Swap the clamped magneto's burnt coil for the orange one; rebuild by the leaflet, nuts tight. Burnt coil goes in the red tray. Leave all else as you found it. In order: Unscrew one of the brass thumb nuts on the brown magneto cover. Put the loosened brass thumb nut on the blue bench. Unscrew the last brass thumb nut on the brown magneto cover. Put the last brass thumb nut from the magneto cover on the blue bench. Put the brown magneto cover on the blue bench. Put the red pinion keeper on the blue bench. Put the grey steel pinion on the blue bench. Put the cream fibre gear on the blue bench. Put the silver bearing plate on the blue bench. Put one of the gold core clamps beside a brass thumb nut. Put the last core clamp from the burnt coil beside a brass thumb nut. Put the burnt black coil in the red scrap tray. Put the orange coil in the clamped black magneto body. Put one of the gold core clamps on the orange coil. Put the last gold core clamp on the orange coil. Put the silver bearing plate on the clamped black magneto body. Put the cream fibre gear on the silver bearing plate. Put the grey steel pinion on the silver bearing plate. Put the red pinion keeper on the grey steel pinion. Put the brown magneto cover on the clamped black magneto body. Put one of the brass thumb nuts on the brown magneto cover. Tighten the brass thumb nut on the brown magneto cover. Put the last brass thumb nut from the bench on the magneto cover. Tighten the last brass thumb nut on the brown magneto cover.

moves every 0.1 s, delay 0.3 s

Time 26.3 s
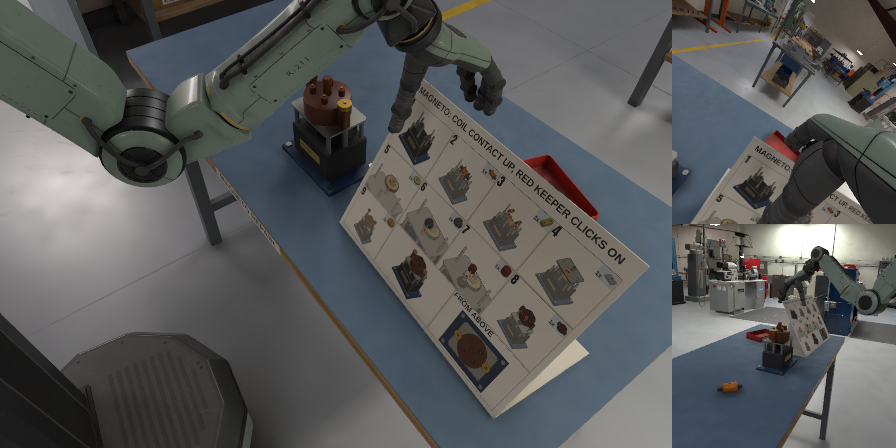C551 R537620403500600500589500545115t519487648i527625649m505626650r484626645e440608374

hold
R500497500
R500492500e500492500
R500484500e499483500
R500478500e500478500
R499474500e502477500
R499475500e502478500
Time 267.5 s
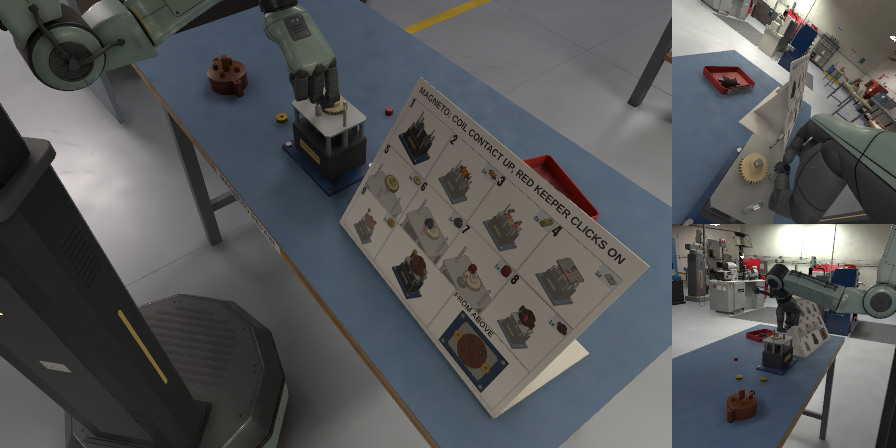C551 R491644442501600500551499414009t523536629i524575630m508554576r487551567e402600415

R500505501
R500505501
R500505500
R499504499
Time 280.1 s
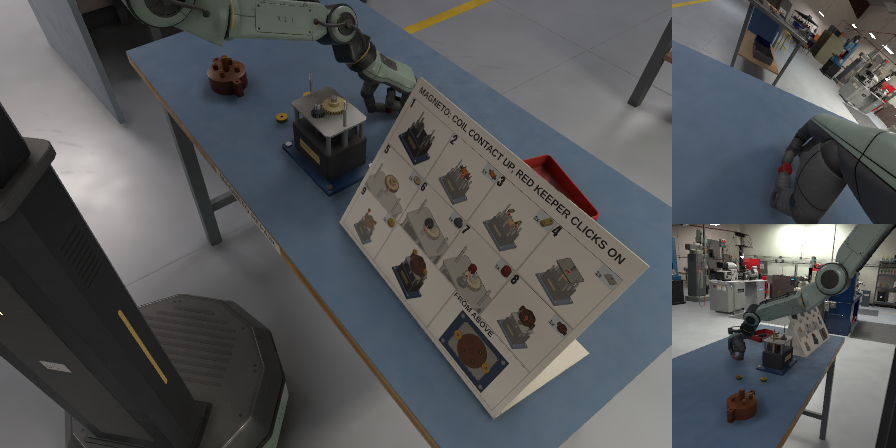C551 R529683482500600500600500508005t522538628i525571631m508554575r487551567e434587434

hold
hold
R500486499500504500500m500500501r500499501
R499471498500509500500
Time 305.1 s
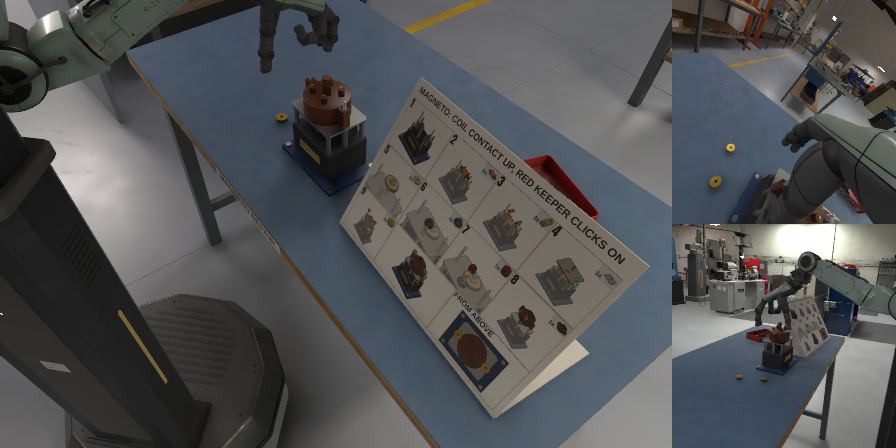C551 R480633464500600499581501559108t520492649i531620650m508620650r487548579e386600404

R489542513501498500500
R493540507501498500500
R497535503
R499529502501499500500
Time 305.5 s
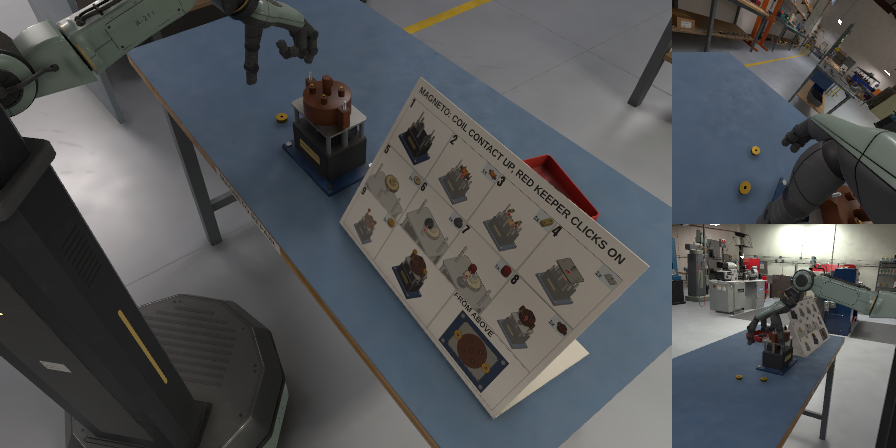C551 R471649475500600499579500562108t520492649i531620650m508620650r487548579e382600400

R500523501
R500517500
R500511500
R500506500
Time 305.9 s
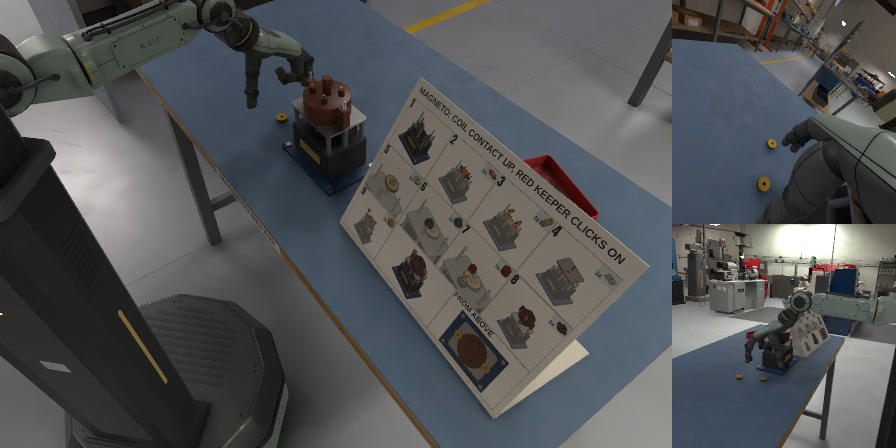C551 R469663477500600500577500563108t520492649i531620650m508620650r487548579e382600400

hold
hold
hold
hold
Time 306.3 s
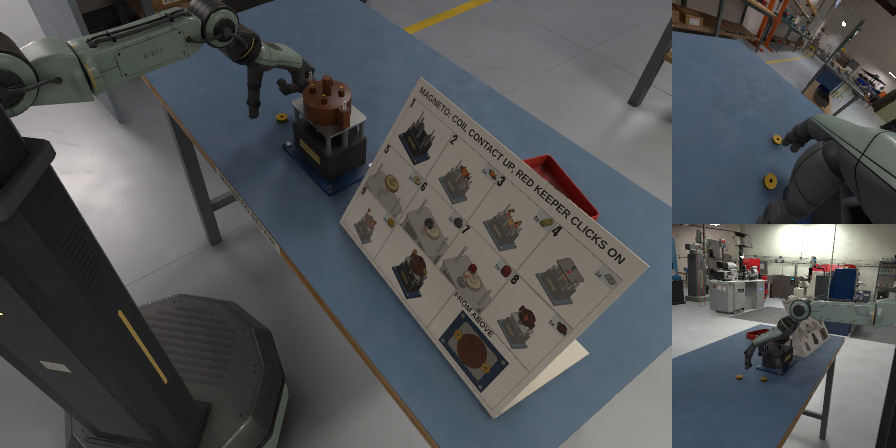C551 R469670477500600500577500564108t520492649i531620650m508620650r487548579e383600400

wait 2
R500501500
hold
R500500500
hold
R500506499t500503500i499497500m500497500
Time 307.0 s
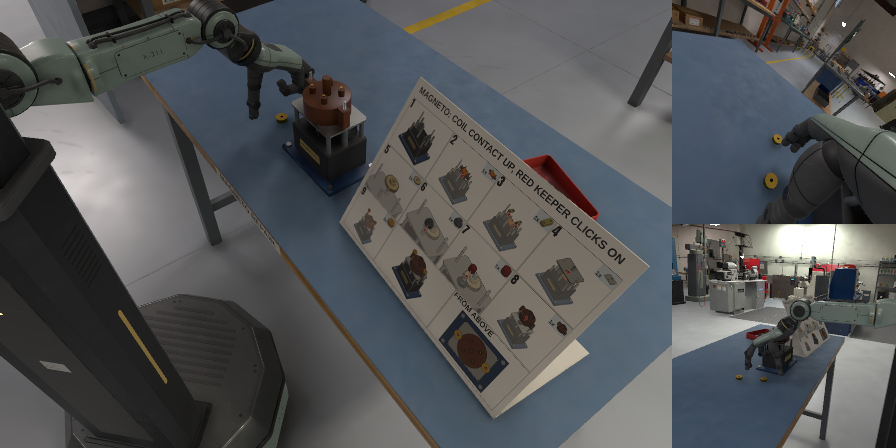C551 R469670477500600500577500564108t520492649i531620650m508620650r487548579e383600400

R500516499t500507500i499493500m500493500
R500521499t500509500i500491500m500490500
R500520500t500510500i500490500m500489500
R500515500t500510500i500490500m500489500
Rt500511500i500490500m500490500
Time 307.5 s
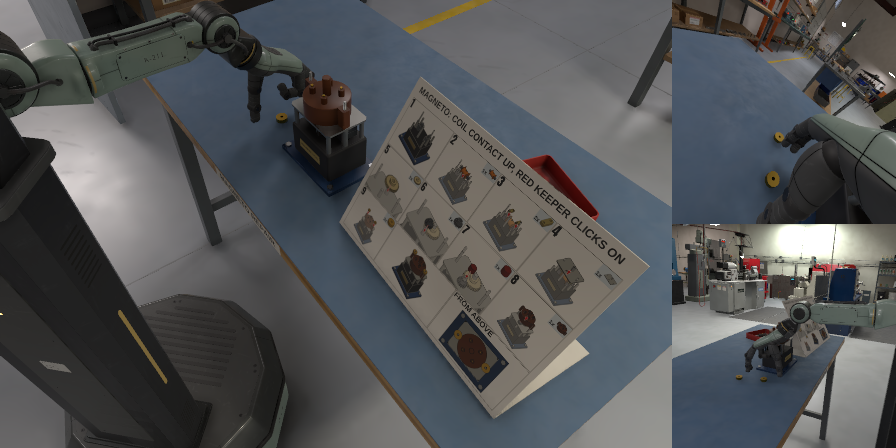C551 R469674477500600500577500564101t520496649i530616650m508617650r487548579e383600400

R500501500t500510500i500490500m500490500
Rt500509500i500490500m500490500
Rt500509500i500489500m500489500
Rt500509500i500489500m500489500
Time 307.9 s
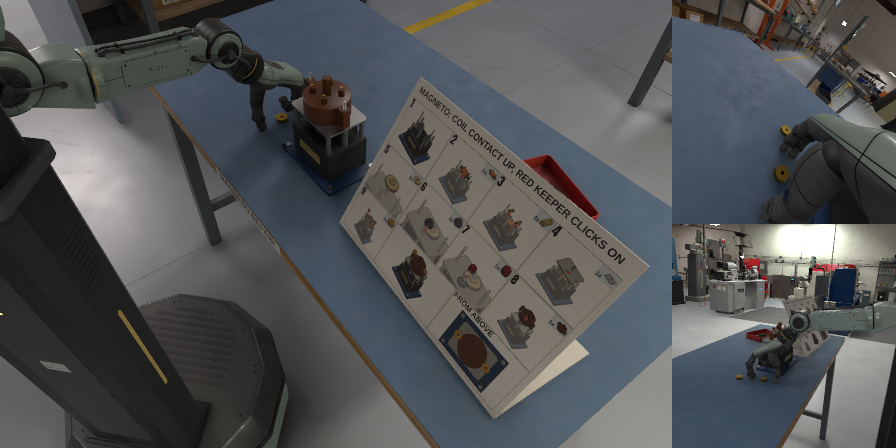C551 R469680477500600500577500564074t520509649i530602650m508603650r487548579e384600401

Rt500509500i500489500m500489500
Rt500510500i500495500m500495500
Rt500503499i500497499m500498499
Rt501512497i499492498m500493498r500500498
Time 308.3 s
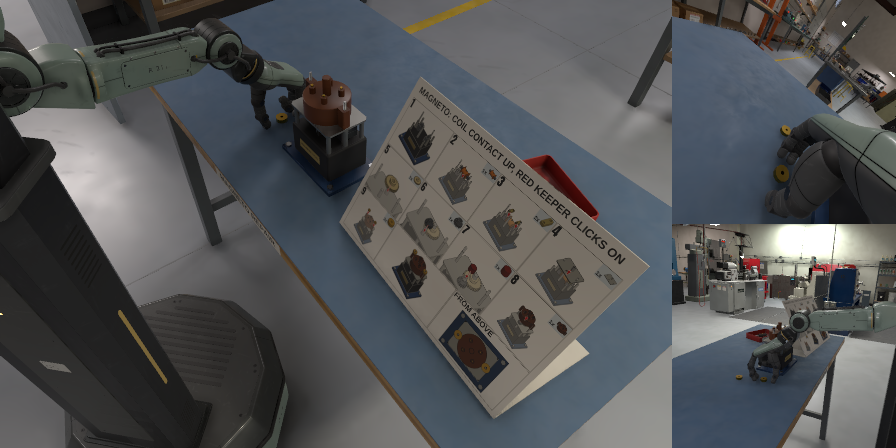C551 R469680477500600500577500564052t520519649i531591650m508591650r487548579e384600401

Rt502520494i499488497m500488496r500500496
Rt501512498i500492499m500492499
Rt499492503i501505502m500504502r500500503
Rt499495502i500504501m500502501r500500503
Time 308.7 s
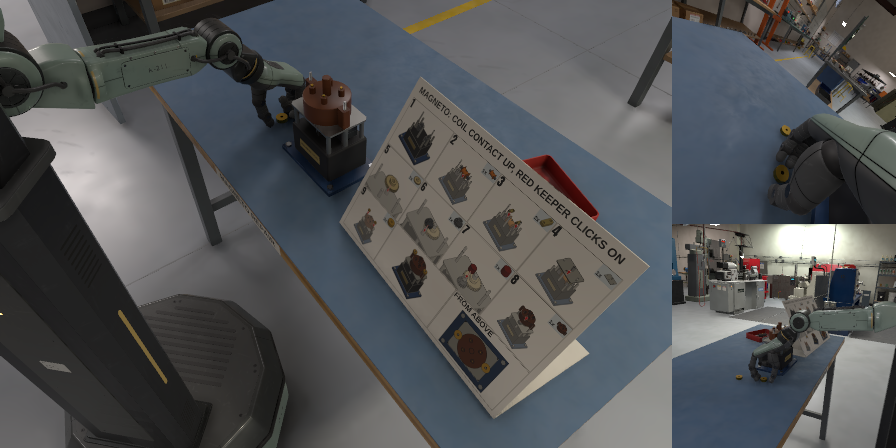C551 R469680477500600500577500564032t520530648i530581649m508582649r487548579e384600401

Rt500502500i500501500m500499500r500501499
Rt501512497i499494498m500493498r500500496
Rt499500501i500501501m500501501r500500502
Rt499496501i501499501
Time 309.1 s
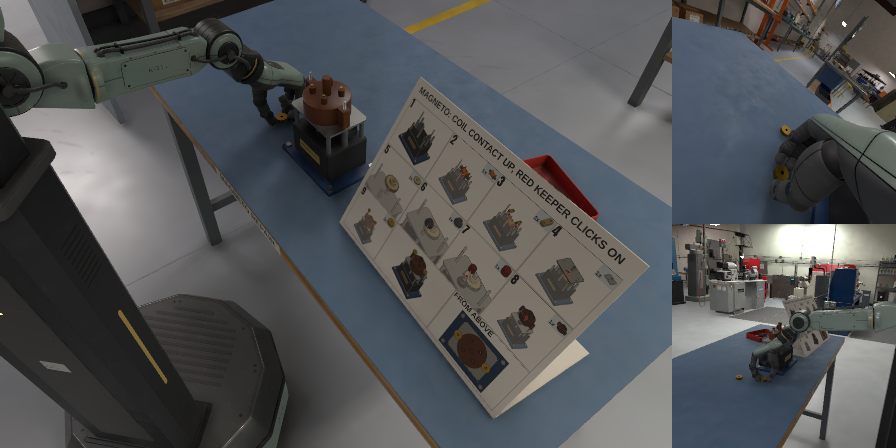C551 R469680477500600500577500564027t520533648i530579650m508579649r487548579e384600401

Rt499500500i500502500m500500501r500500503
Rt500508498i500497499m500495499r500500497
Rt501513497i499496499m500493498
Rt500497501i500499501m500501500r500500501
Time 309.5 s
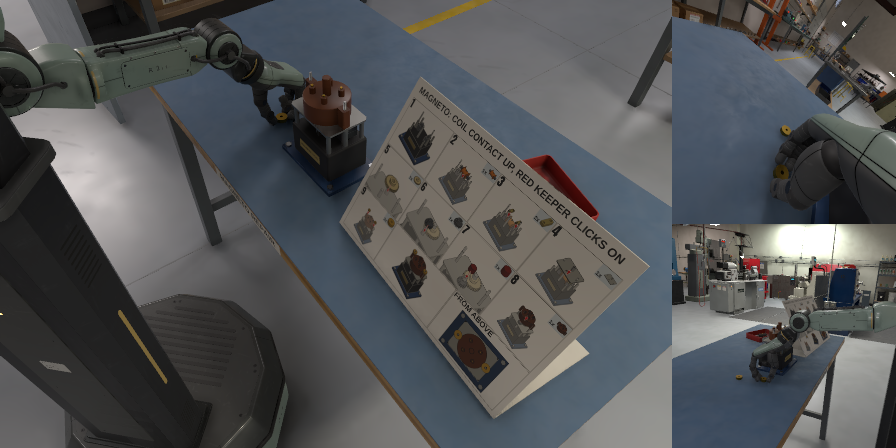C551 R469680477500600500577500564023t520535648i530578650m508578650r487548579e384600401

Rt500499500i500502500m500499499
Rt500504499i500499500m500496499r500501500
Rt501511497i500497499m500494498r500500496
Rt500509498
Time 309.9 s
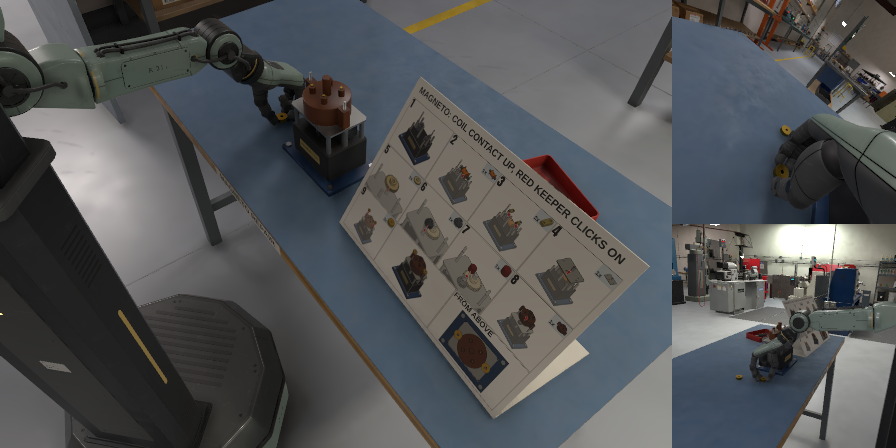C551 R469680477500600500577500564019t520538648i530576650m508576650r487548577e384600401

Rt500506499r500500497
Rr500500497
Rt500507498r500500497
Rr500501497
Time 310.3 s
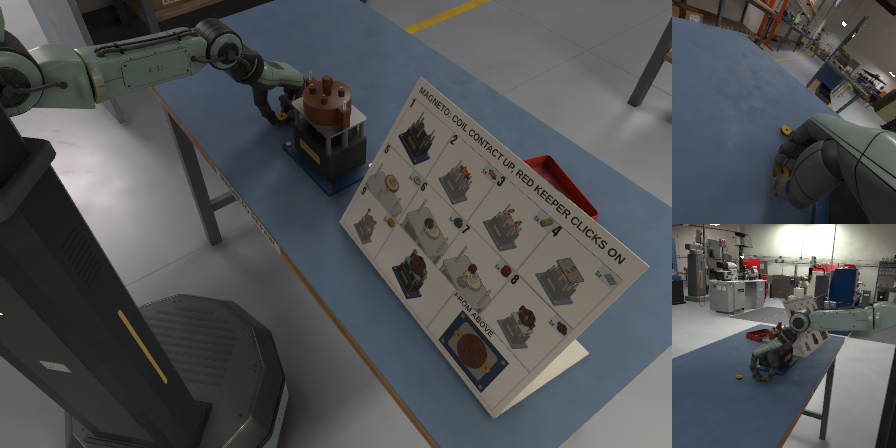C551 R469680477500600500577500564018t520539648i531576649m508576649r487549576e384600401

Rt500508498r500501497
Ri499497499m499494498r500501497
R500498500r500501497
R500493500t500508498
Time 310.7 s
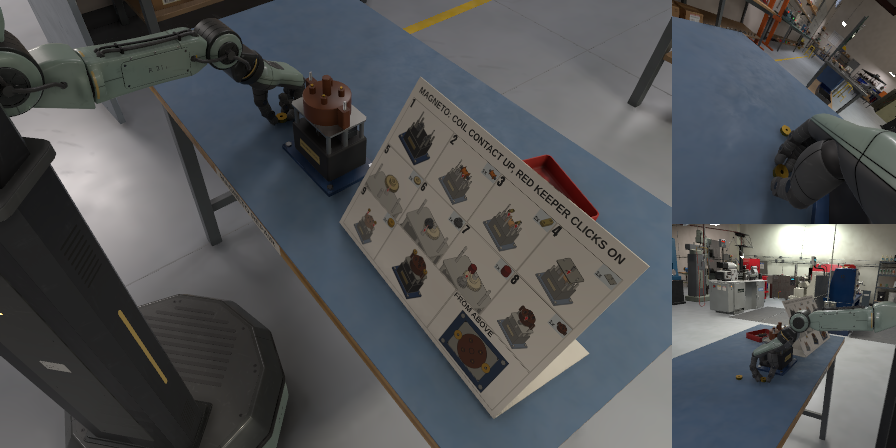C551 R469680477500600500577500564018t520538648i531576649m508576649r487549572e384600401

R500489500t500509498r500502499
R500485500r500501499
R499488500
R500494500
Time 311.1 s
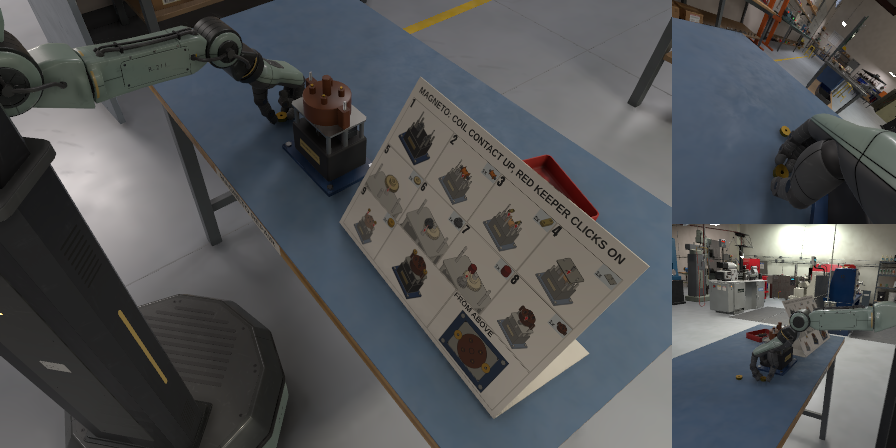C551 R469679477500600500577500564018t520538648i530575649m508575649r487550568e384600401

R500499500t500510497i500496499m500494498
hold
hold
R500486499t500510497m500493498
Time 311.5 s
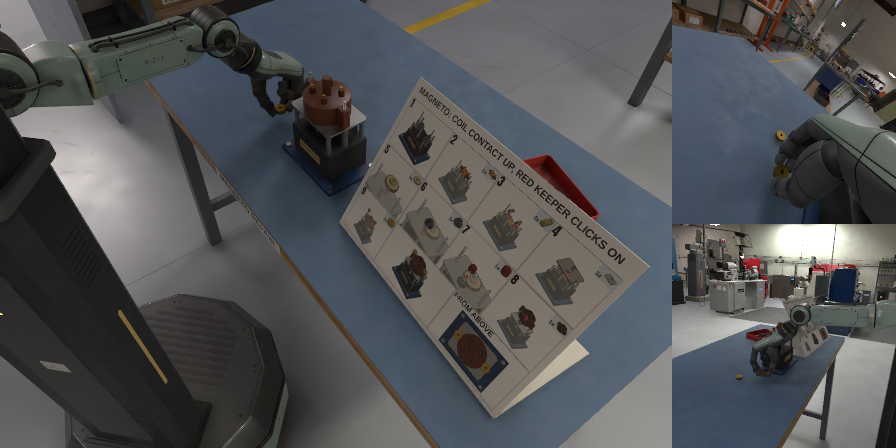C551 R468674477500600500577500564018t520538648i530576649m508575649r487551567e383600400

R501471499500501500500
R503459497500502500500
R505452494499503500500
R509450489499503501500
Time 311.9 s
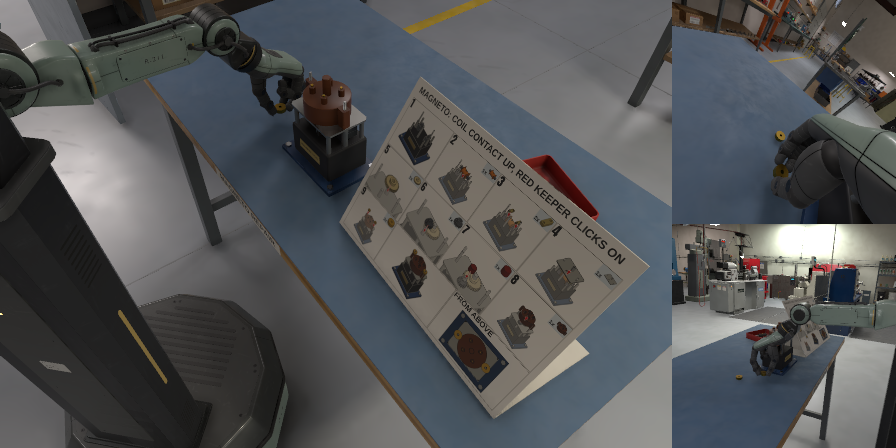C551 R468673477500600500577500564017t520539648i531575649m508575650r487551567e383600400

R513451485500503501500
R517455481500503501500
R521459476499503501500
R525465470499503501500
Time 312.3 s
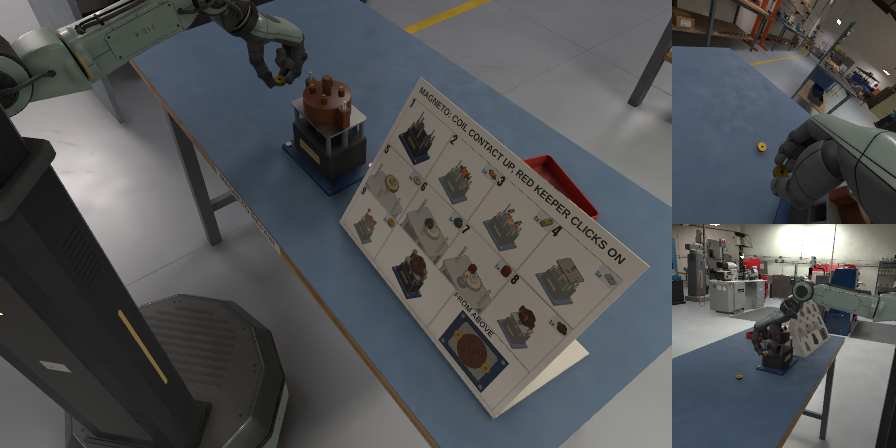C551 R471652474500600500580500561017t520539648i531575649m508575650r487551567e381600400

R528472466499503501500
R531479463499503501500
R533485461499503500500
R532491461499503500500
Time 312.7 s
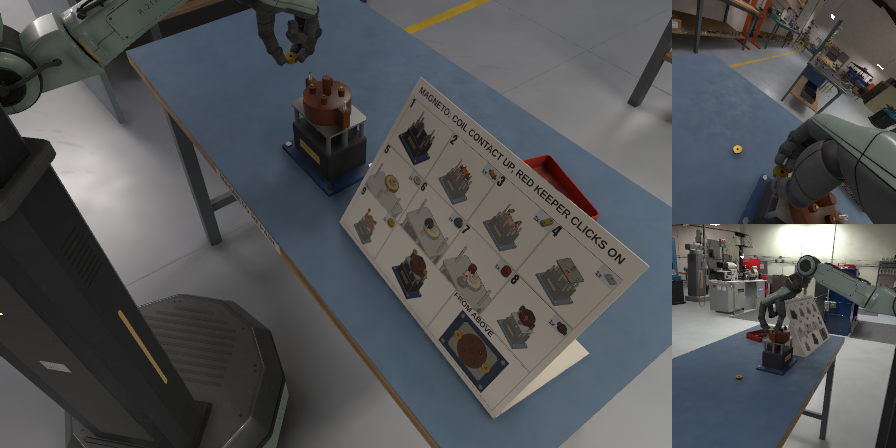C551 R478635465499600500582500557017t520539648i531575649m508575650r487551567e385600403

R530495463499503501500
R526500468499503500500
R521506474
R514512483499502500500
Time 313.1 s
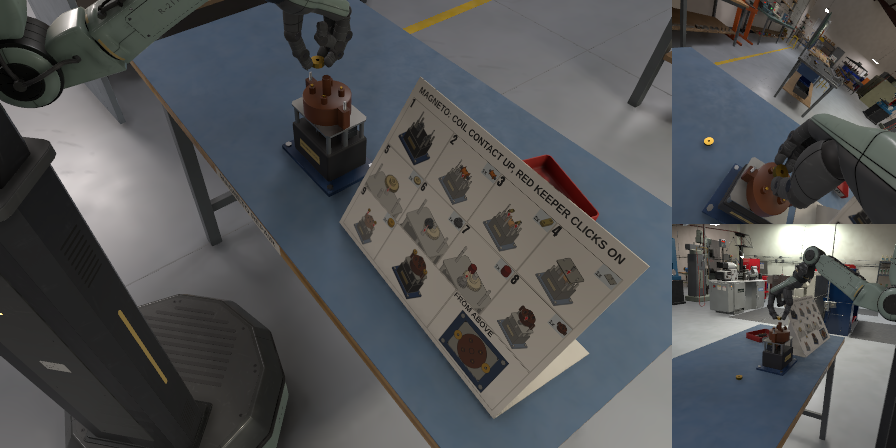C551 R493626447498600501585501553017t520539648i531575649m508575650r487551567e393601407

R508515491
R503513496
R500509499
hold
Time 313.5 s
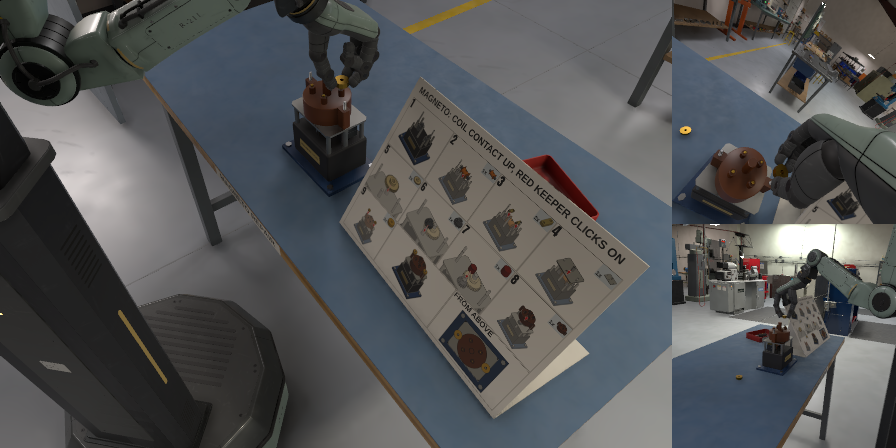C551 R502628435498600500586502551017t520539648i531575649m508575650r487551567e400600407

R500501500
hold
hold
hold
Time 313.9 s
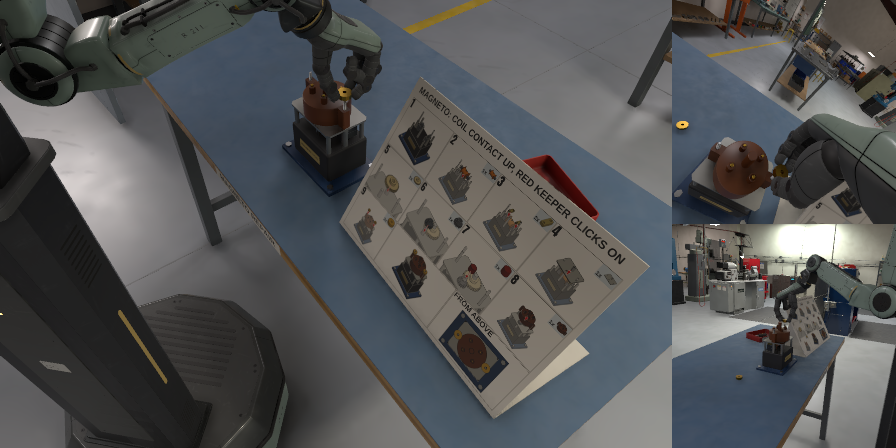C551 R503633434497600500587502550017t520539648i531575649m508575650r487551567e399600407

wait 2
R500502501501500500500
R500504501
R499505500
R499505500m500492496
R500505500
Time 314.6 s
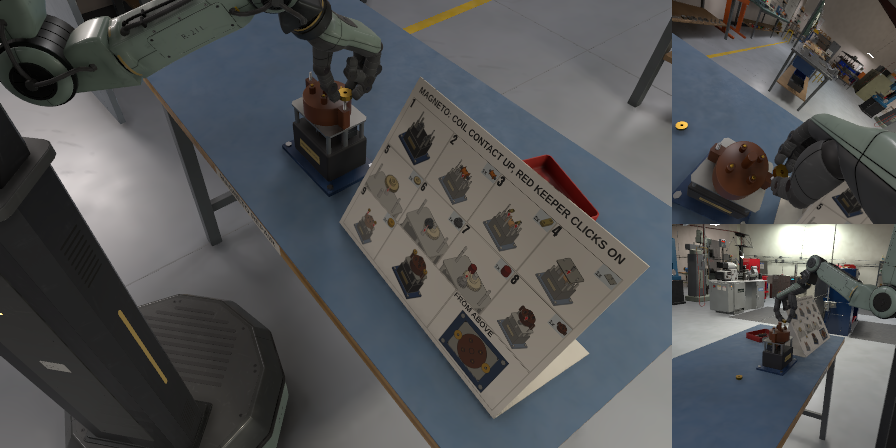C551 R503634434498600501587502550017t520539648i531575649m508575650r487551567e399600407

R500504500
hold
hold
hold
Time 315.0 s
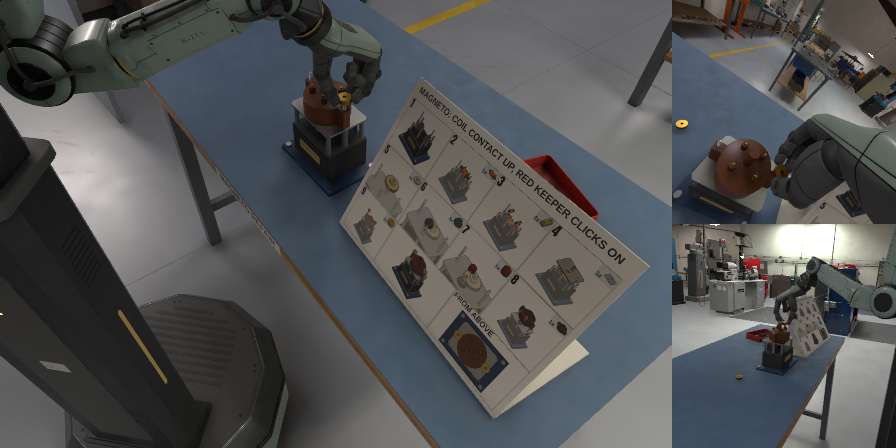C551 R503636434498600501587502550017t520539648i531575649m508575649r487551567e398600407

R500504500
R500508500500502500500
R500505500500508500500
R499501500500515500500
R499501500500519500500
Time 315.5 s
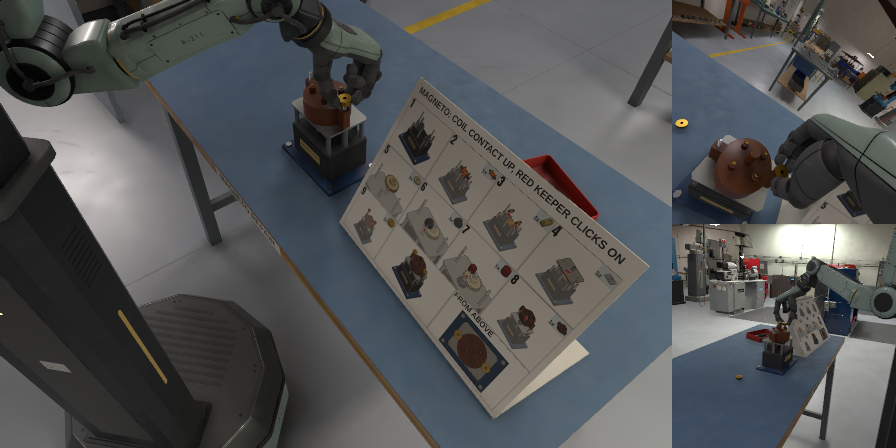C551 R503636434498600501587502550017t520538648i531575649m508575649r487551567e398600407

R500501500500519499500
R499501500500519500500
R500501500500518500500
R500501500500511500500
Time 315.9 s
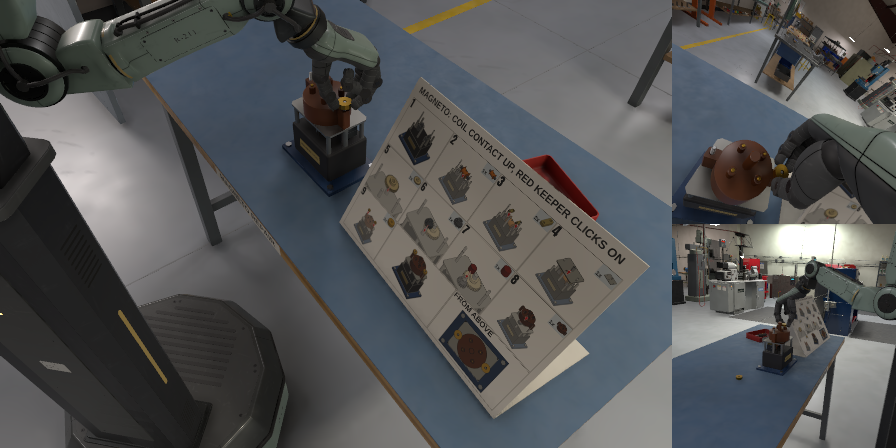C551 R503638434498600501594502535017t519538648i531575649m508575649r487551567e395601407

hold
hold
R499500500499500499500t501508498i499498499m500495498
R498500501498500498500t500503500i500499500m500498500
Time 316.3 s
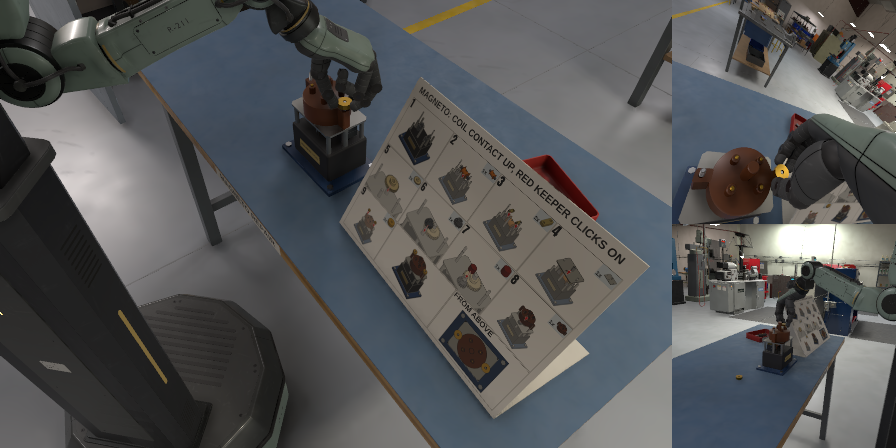C551 R503638434498600502600501509017t519538648i531575649m508575649r487551567e393601407

R497500501t500499500i501500500m499500500
R496500500i500501500m500500499
R494501500t500499500m500500499
R491500502t500498500i499500500
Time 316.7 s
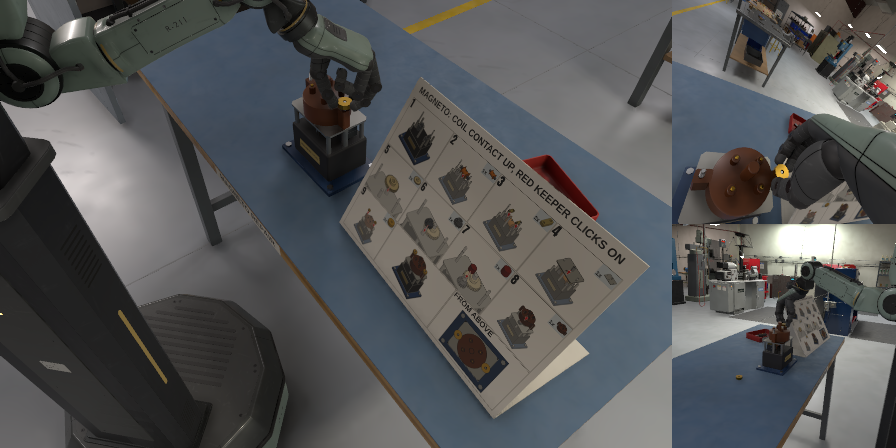C551 R503638434500600501600500508018t519538648i531575649m508575649r487551567e392601407

R487500512t500496500i500501499m500500499
R484501520t500492500i500504499m500502499r500499504
R483502505500499501500t500489500i500510500m500501498r500499506
R485503484t506482502i500512501m500503498r500499506
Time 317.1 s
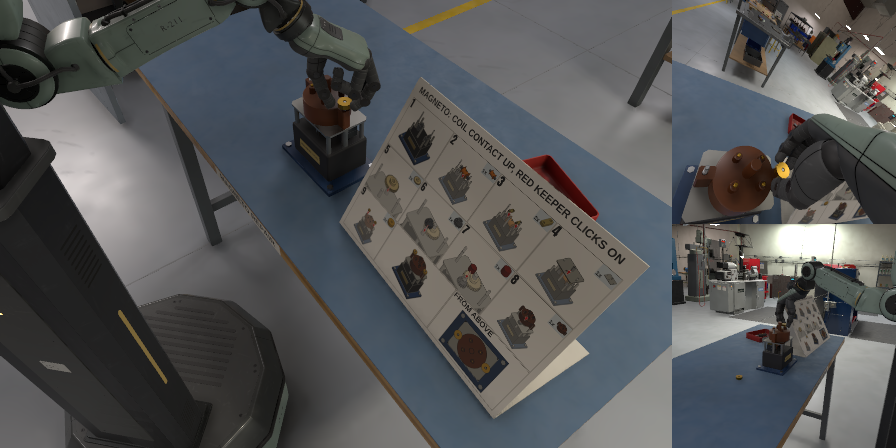C551 R502638434501600500600499508023t519537648i531579650m508580650r487551567e390601406

R495503472t504485501i500509501m499501497r500499506
R505501472t501493500m499492497r500499506
R509501490t500499500i497496500m499493498r500499505
R509501513i496491499m500498500r500499503
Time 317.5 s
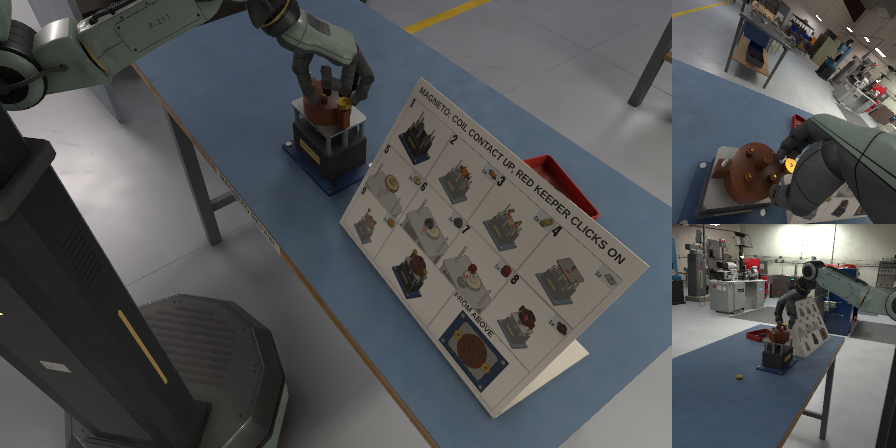C551 R497638436501600500600499509050t519526648i531588650m509601651r487550573e385600405

R506500516i498493499m500500501
hold
Ri501501500m500500501
hold
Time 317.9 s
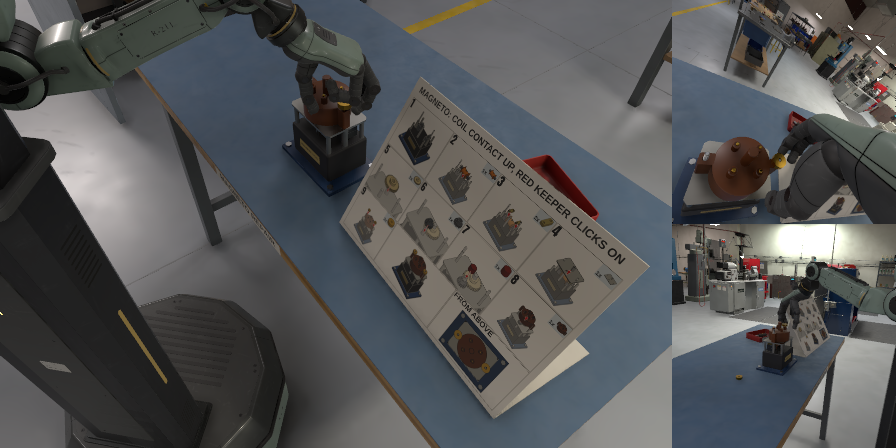C551 R499638431500600501600500509056t520519649i531595650m508593648r487549579e388601406

R500499499
hold
R497500508
R491500520
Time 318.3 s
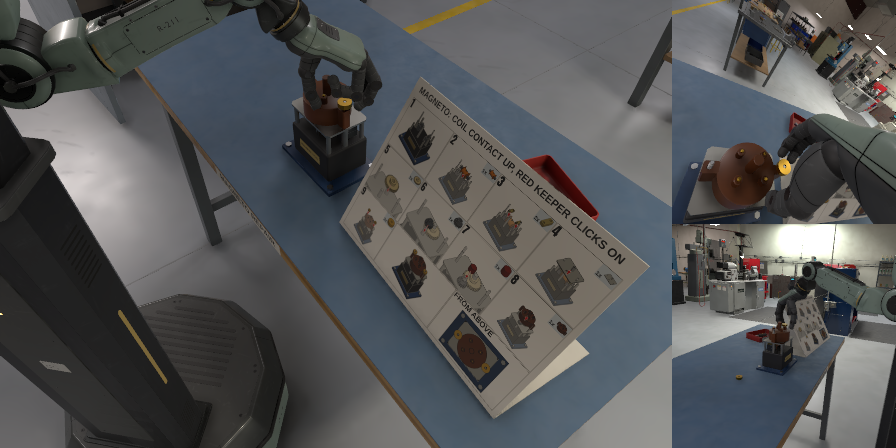C551 R500638434500600500600500508054t520519649i531592649m508593650r487548580e389601406

R488500513
R488501490
R494501473
R502501467m499491499
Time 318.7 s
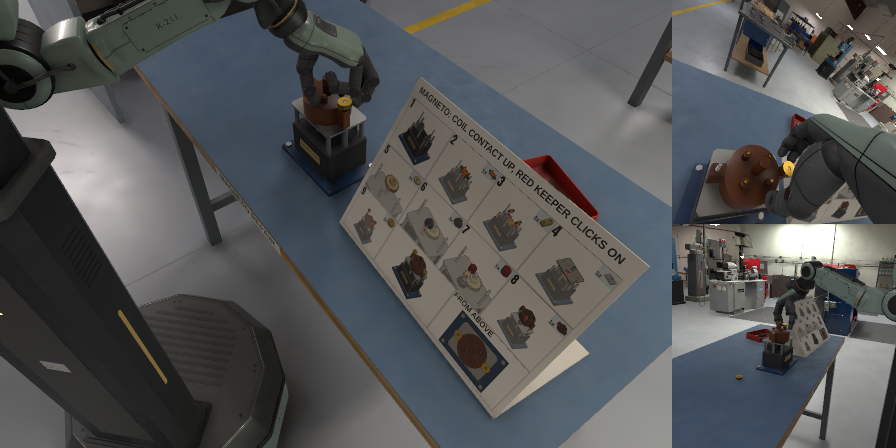C551 R499638438500600500600500508055t520519649i531592650m508594650r487548580e389601406

R507501480i499498500m499487498
R509501505i497491500m500495499
R504500524i498491500m499500500
R494500530i499494500m500502501
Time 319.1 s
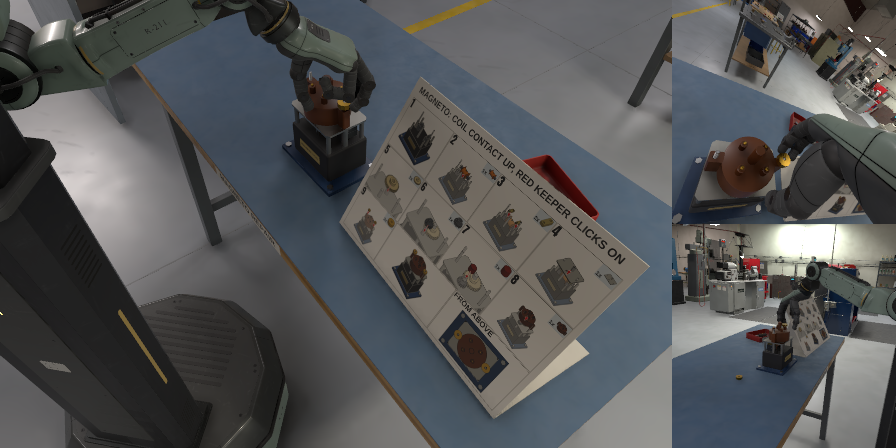C551 R497638431501600501600499509059t520519649i533600650m508595650r487548580e385600405

R489501516i500499500
R488501490i500502500
R493500473m500497499
R502501467m498491498
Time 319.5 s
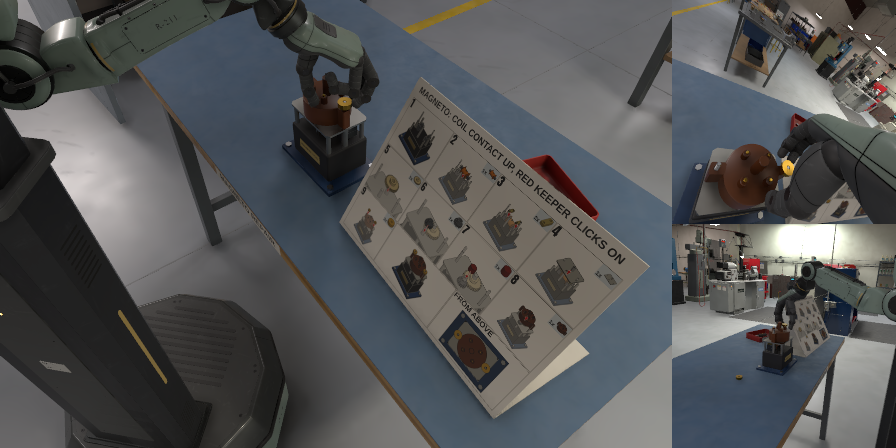C551 R499638438500600500600500508054t520519649i530590650m508595650r487548580e389601406

R508501480m499486498
R509501504i497491500
R504500523i499492499m500499500
R494500529i500494499m500502500
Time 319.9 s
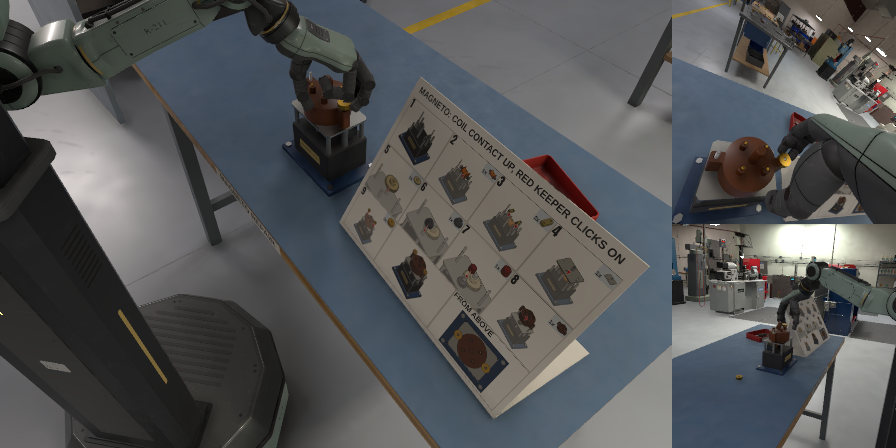C551 R497638433501600501600499509061t520519649i533598650m509601651r487548580e385600405

R489500516i500499500m500502500
R488500491i500502501
R493500473
R502501466m499491499
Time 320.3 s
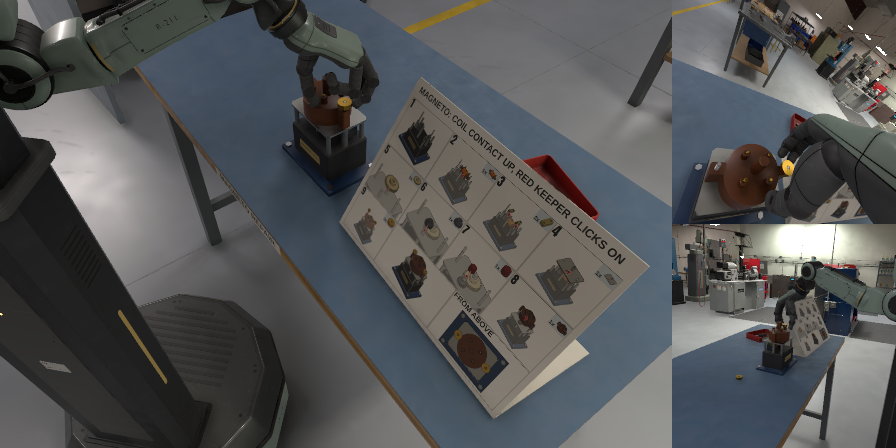C551 R499638438500600500600500508054t520519649i530590649m508594650r487548580e389601406

R507501479m499486498
R509501504i497491499
R504501523i499491499m499500500
R495500530i500494499m500502501
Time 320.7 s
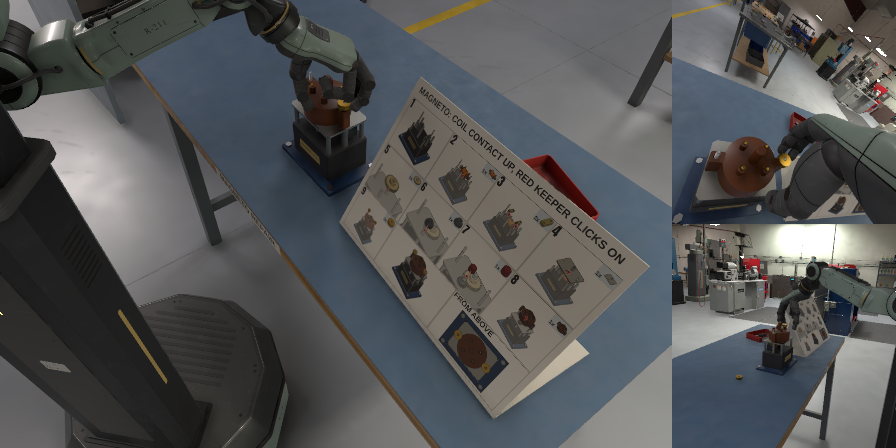C551 R497638431501600501600499509060t520519649i533601651m508596650r487548580e385600405

R489500516i500499500m500502501
R488500490i500502500
R493500472m500497499
R502501466m499491498
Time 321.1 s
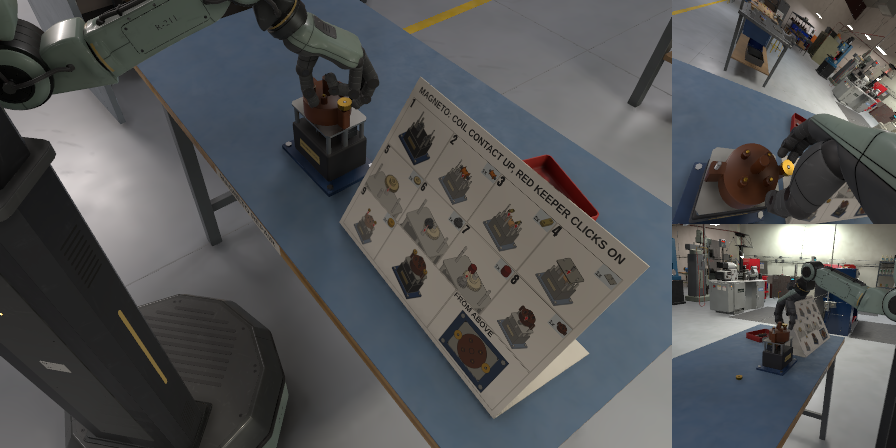C551 R499638436500600500600500508054t520519649i530591650m507593650r487548580e389601406

R508502480m499486498
R509501504i497491500
R504500523i498491500m500499500
R495500529i499494500m500502500
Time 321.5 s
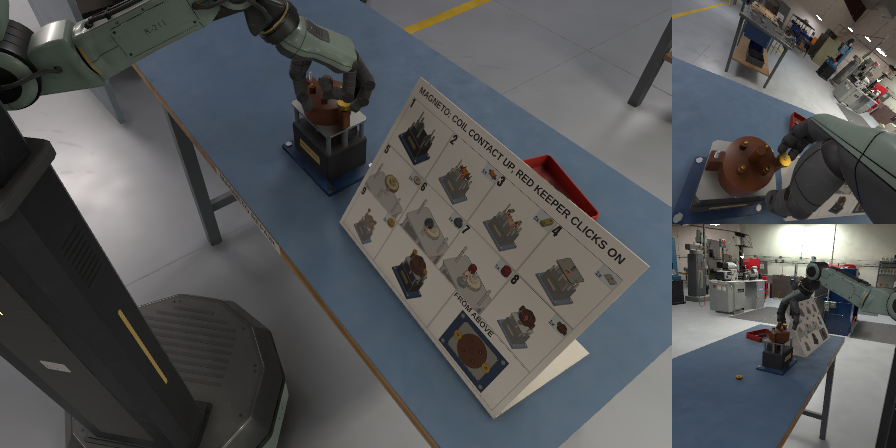C551 R497638431501600501600499509060t520519649i533601650m508596650r487548580e385600405

R489500516i500499500m500502500
R487500491i501502500
R493500472
R502501466m499490499
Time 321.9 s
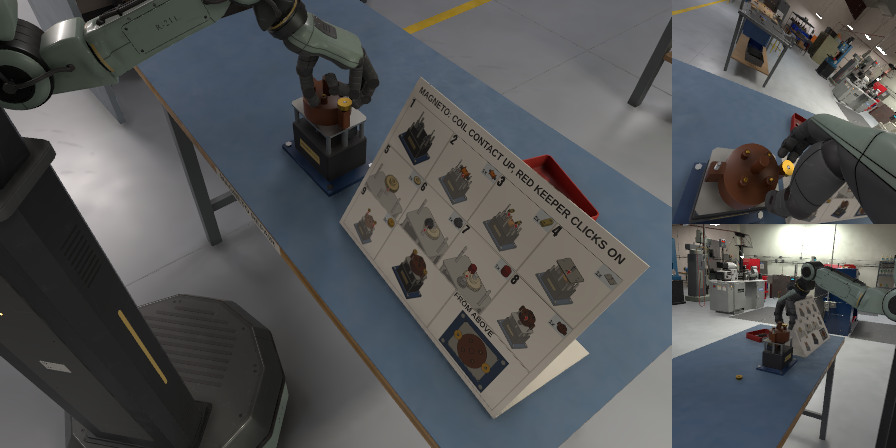C551 R499638438500600500600500508054t520519649i530590650m508594650r487548580e389601406

R508501480m499486498
R509501504i496491499
R504500523i498491499m499500500
R495500529i499494500m500502501
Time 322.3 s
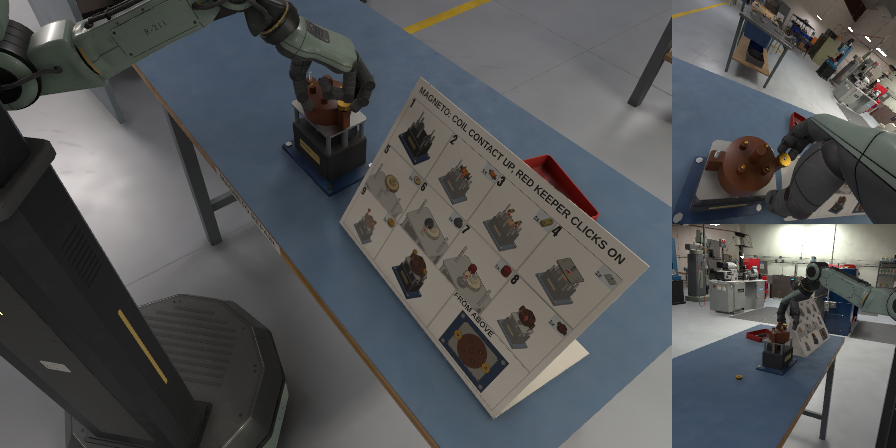C551 R497638433501600501600499509061t520519649i533598650m509600651r487548580e385600405

R489500516i500499501m500502501
R488500490i500502501
R493500472m500497499
R502501466m499490498
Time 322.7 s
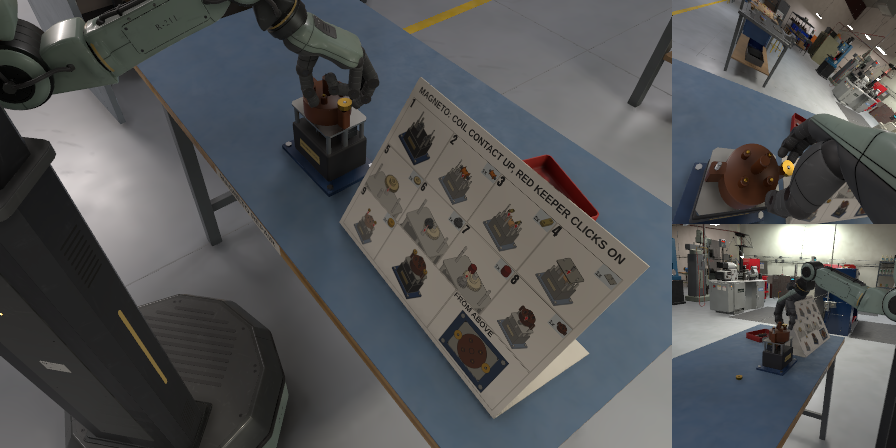C551 R499638436500600500600500508054t520519649i530591649m507593650r487548580e389601406

R508501480m499486498
R509501504i497490499
R504500523i499491499m500500501
R495500529i500494499m500502500
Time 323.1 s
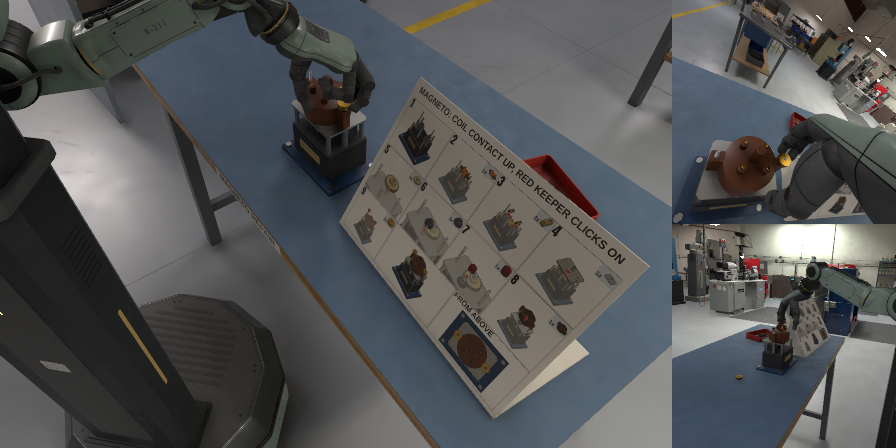C551 R497638433501600501600499509061t520519649i533599651m508601651r487548580e385600405

R489500516i500499500m500502500
R487500490i500502500
R493500472m500497499
R502501466m499490498
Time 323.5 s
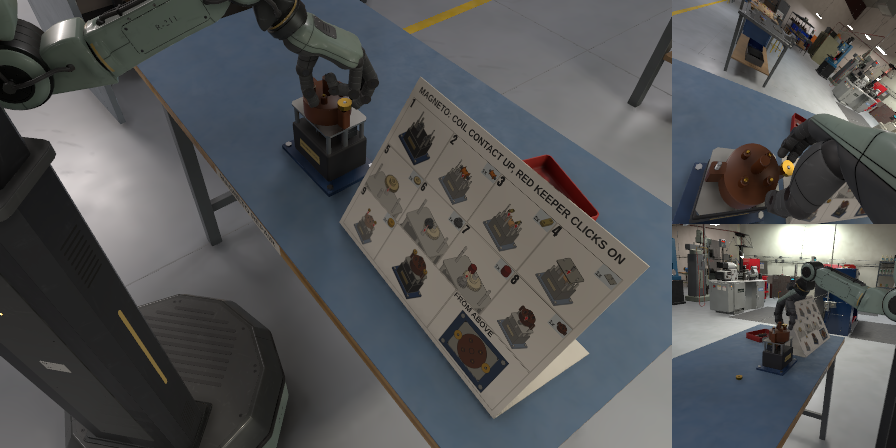C551 R499639436500600500600500508054t520519649i530591650m508593650r487548580e389601406

R508501480m499485498
R509501504i497490500
R504500522i498491500m500500501
R495500529i499493500m500503501
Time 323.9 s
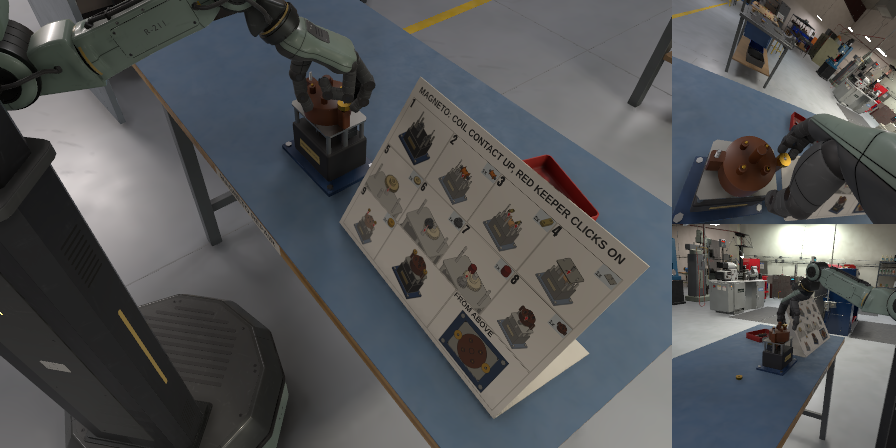C551 R497638431501600501600499509060t520520649i533601650m508596650r487548580e385600405

R489500516i500499500
R487500490i501502500
R493500472m500496499
R502501466m498489498
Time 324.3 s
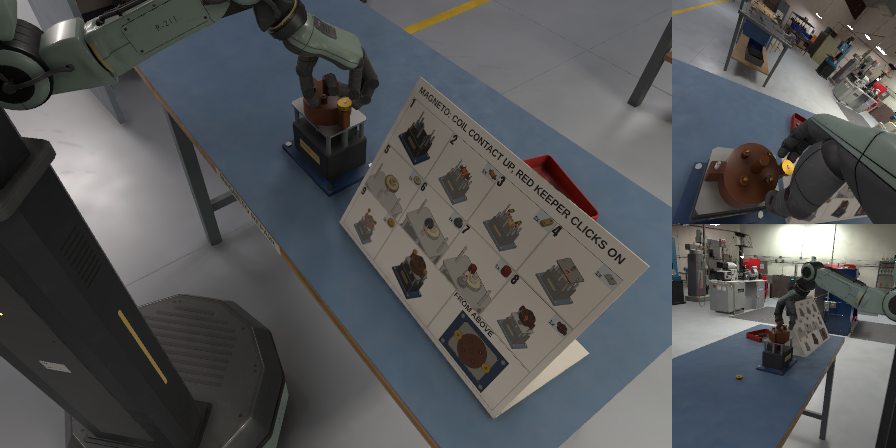C551 R499639438500600500600500508054t520519649i530590650m508594650r487548580e389601406

R508501480m498485498
R509501504i496490500
R504500523i498490499m500501500
R495500529i499493499
